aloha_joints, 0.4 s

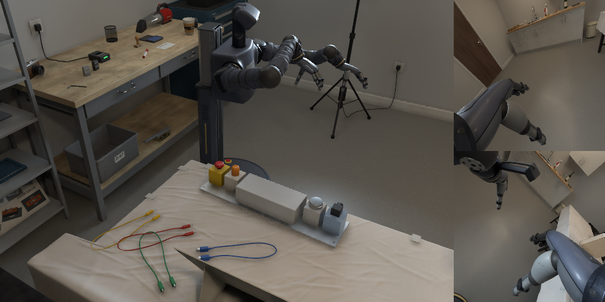R joints 115 35 -81 124 82 -97 88, 435 -74 281, 0 0 -100, 100 0 0, 96, tips 15 -12 123, 21 106 124, 4 106 125, -13 107 122, -28 104 102. L joints 75 29 -57 101 36 -95 81, 640 108 217, 25 -23 -94, -91 -40 -14, 96, tips 15 12 123, 21 -106 124, 4 -106 125, -13 -107 122, -28 -104 102. Torso joints 548. Base. Camera 718 -1890 1081, -30 78 -55, 93 36 0
[1.315, 0.501, -1.000, 1.756, 0.631, -1.653, 1.422, 1.00, 0.015, 0.012, 0.123, 0.021, -0.106, 0.124, 0.004, -0.106, 0.125, -0.013, -0.107, 0.122, -0.028, -0.104, 0.102, 1.999, 0.605, -1.417, 2.157, 1.438, -1.692, 1.530, 1.00, 0.015, -0.012, 0.123, 0.021, 0.106, 0.124, 0.004, 0.106, 0.125, -0.013, 0.107, 0.122, -0.028, 0.104, 0.102, 0.548, 0.000, 0.000, 0.000]

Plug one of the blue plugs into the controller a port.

[1.315, 0.501, -1.000, 1.759, 0.630, -1.655, 1.424, 1.00, 0.015, 0.012, 0.123, 0.021, -0.106, 0.124, 0.004, -0.106, 0.125, -0.013, -0.107, 0.122, -0.028, -0.104, 0.102, 2.000, 0.609, -1.416, 2.162, 1.439, -1.693, 1.532, 1.00, 0.015, -0.012, 0.123, 0.021, 0.106, 0.124, 0.004, 0.106, 0.125, -0.013, 0.107, 0.122, -0.028, 0.104, 0.102, 0.548, 0.053, -0.007, -0.266]
